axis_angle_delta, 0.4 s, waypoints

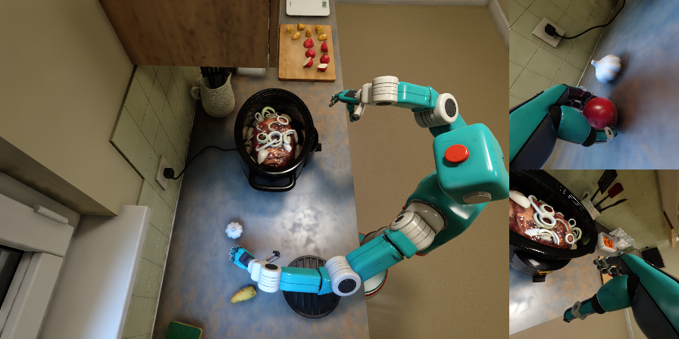R 401 50 281, 0 0 -100, 100 0 0, 63, tips 10 -8 81, 14 69 82, 3 70 83, -8 70 80, -19 69 68. L 331 518 22, 27 5 -96, -95 -16 -28, 37, tips 10 -6 82, 14 -54 83, 3 -53 83, -8 -51 80, -18 -51 72. Camera 164 581 958, 35 -28 -89, -66 -75 -2

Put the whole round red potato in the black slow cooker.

right position: 0.0 -0.1 0.0
left position: 0.0 -0.1 0.0; gripper: 2.0; thumb: 0.2 -2.6 -0.6; index: 0.0 1.2 -0.2; middle: 0.0 0.6 -0.2; ring: 0.0 0.2 0.0; little: 0.0 0.1 0.0
